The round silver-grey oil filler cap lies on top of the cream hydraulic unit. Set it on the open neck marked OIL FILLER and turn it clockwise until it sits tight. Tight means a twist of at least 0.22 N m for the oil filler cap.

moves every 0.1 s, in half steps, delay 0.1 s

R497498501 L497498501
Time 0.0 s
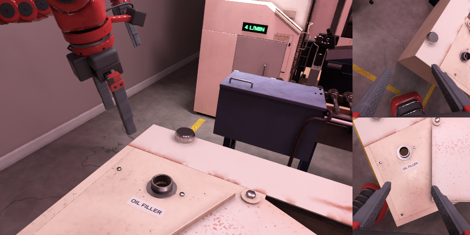C527 R476561364520595524558508419080e417513344 L465564510540589478521468408080e395526517

R503500508501500498500
R511504519502500496500e513514515
R528512540505500494500e525532532
R544522565507502490500e535552557
R558532587509502486500e541570582
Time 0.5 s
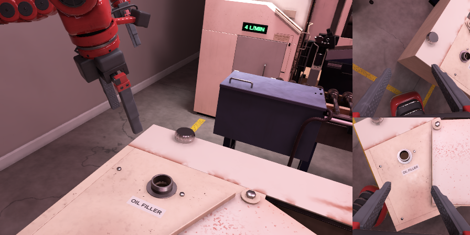C527 R481563370523594527558509419080e420518349 L465564510540589479521468408080e395526517

R565536602509500480500e539580600
R561538609510500478500e532586619
R556540611510500478500e523586628
R553540612510502478500e520582629
R551542611511502477500e517582623
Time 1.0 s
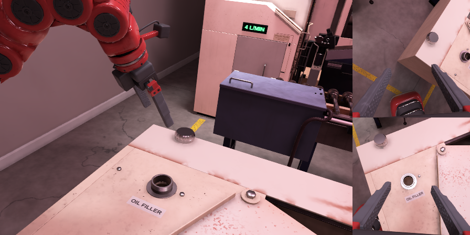C527 R495572393536587534559507420080e427535373 L465564510540589478521468408080e395526517

R546546613511502477500e506582618
R542546613510502478500e494574606
R536544615511502477500e487572598
R531544617511502477500e477574595
R526544618512502475500
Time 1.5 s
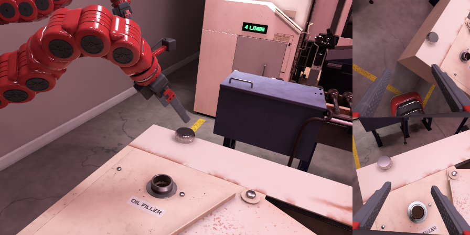C527 R504582418549576542560505420080e426552396 L465564510540589478521468408080e395526517

R518546620512502475500
R512544619513502473500
R503544619514504471500
R498540616514504471500e444572575 Le502500505
R491540611515502474500e446568567 Le503500504
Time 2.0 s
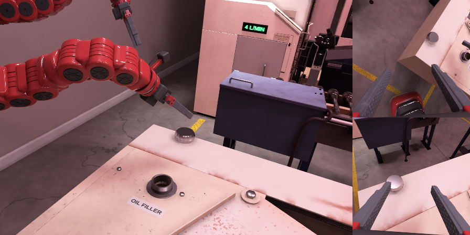C527 R507594445562562547559502420080e416566414 L465564511540589478521468408080e395526517

R490532591511502477500
R491524566510502483500
R493512539
R496502518
hold
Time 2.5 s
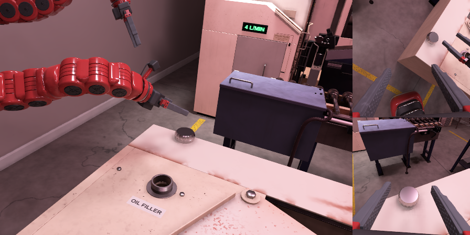C527 R505599459569552550559500419080e409574422 L465564511540589478521468408080e395526517

hold
R498498499501500498500
hold
hold
hold
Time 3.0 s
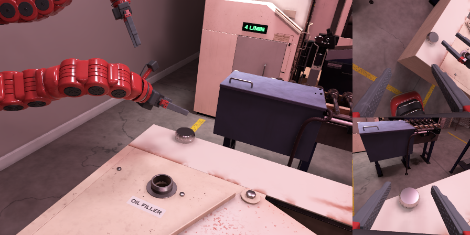C527 R505599459569551551559500419080e409574422 L465564511540589478521468408080e395526517

hold
R498496499
R496494498
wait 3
R498500499 L496500498
R498508499e504510497 L496508498e501510503
